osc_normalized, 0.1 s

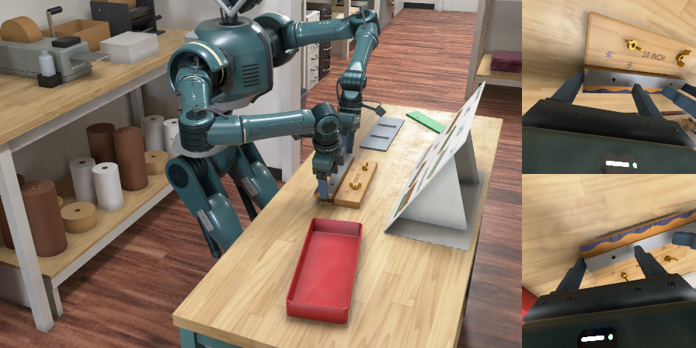R 464 -233 49, -5 28 -96, -14 95 29, 86. L 437 -62 49, 4 -28 -96, 15 -95 28, 87. Base. Camera 991 -1451 760, -46 76 -46, 86 50 -3

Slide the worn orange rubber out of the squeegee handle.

[0.002, 0.001, 0.014, 0.000, 0.000, 0.000, -0.54, 0.001, -0.002, 0.015, 0.000, 0.000, 0.000, -0.55, 0.000, 0.000, 0.000]
